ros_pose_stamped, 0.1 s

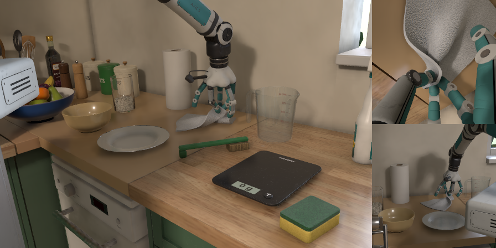R 596 -511 62, 16 -2 -99, 70 -70 13, 4, tips 0 -10 148, 89 -29 145, 8 7 147, -5 8 147, -52 -17 146. Camera -507 -408 390, 95 1 -32, -1 -100 -5
pose: {position: {x: 0.5962, y: -0.5112, z: 0.0622}, orientation: {x: 0.919, y: 0.386, z: 0.072, w: 0.040}}
gripper: {position: 0.0039}
thumb: {thumb_x: 0.0000, thumb_y: -0.0101, thumb_z: 0.1478}
index: {index_x: 0.0893, index_y: -0.0291, index_z: 0.1448}
middle: {middle_x: 0.0078, middle_y: 0.0071, middle_z: 0.1470}
ring: {ring_x: -0.0051, ring_y: 0.0076, ring_z: 0.1465}
little: {little_x: -0.0521, little_y: -0.0167, little_z: 0.1462}

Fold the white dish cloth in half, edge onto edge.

pose: {position: {x: 0.6108, y: -0.5191, z: 0.0626}, orientation: {x: 0.947, y: 0.314, z: 0.053, w: 0.044}}
gripper: {position: 0.0000}
thumb: {thumb_x: 0.0000, thumb_y: -0.0062, thumb_z: 0.1458}
index: {index_x: 0.0896, index_y: -0.0286, index_z: 0.1451}
middle: {middle_x: 0.0022, middle_y: 0.0036, middle_z: 0.1438}
ring: {ring_x: -0.0025, ring_y: 0.0037, ring_z: 0.1434}
little: {little_x: -0.0522, little_y: -0.0167, little_z: 0.1462}
